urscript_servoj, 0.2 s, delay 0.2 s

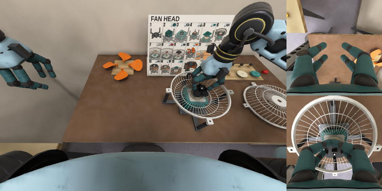R joints 93 67 -73 124 -79 105 -30, 382 -245 127, 1 0 -100, -4 -100 0, 0, tips 18 -10 124, 19 0 121, -19 30 131, -19 -30 131. L joints 120 83 -87 120 -70 116 41, 344 348 196, 0 0 -100, 100 0 0, 36, tips 18 26 131, 19 -26 131, -19 -26 131, -19 26 131. Torso joints 578. Base. Head 0 57. Camera 122 0 444, 54 0 -84, 0 -100 0
servoj([1.6172, 1.1725, -1.2733, 2.1603, -1.3774, 1.8373, -0.5175]) # right
rq_move(255) # right
set_thumb([0.018, -0.010, 0.124]) # right
set_index([0.019, 0.000, 0.121]) # right
set_middle([-0.019, 0.030, 0.131]) # right
set_ring([-0.019, -0.030, 0.131]) # right
servoj([2.0865, 1.4537, -1.5235, 2.0905, -1.2188, 2.0191, 0.7229]) # left
rq_move(173) # left
set_thumb([0.018, 0.026, 0.131]) # left
set_index([0.019, -0.026, 0.131]) # left
set_middle([-0.019, -0.026, 0.131]) # left
set_ring([-0.019, 0.026, 0.131]) # left
set_torso([0.578])
set_base([0.000, 0.000, 0.0000])
set_head([0.0010, 0.9996])

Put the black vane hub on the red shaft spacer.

servoj([1.5872, 1.1813, -1.2876, 2.1757, -1.4072, 1.8084, -0.5559]) # right
set_thumb([0.018, -0.001, 0.120]) # right
set_index([0.019, -0.013, 0.112]) # right
set_middle([-0.019, -0.019, 0.103]) # right
set_ring([-0.019, 0.019, 0.103]) # right
set_base([0.000, 0.000, -0.0001])
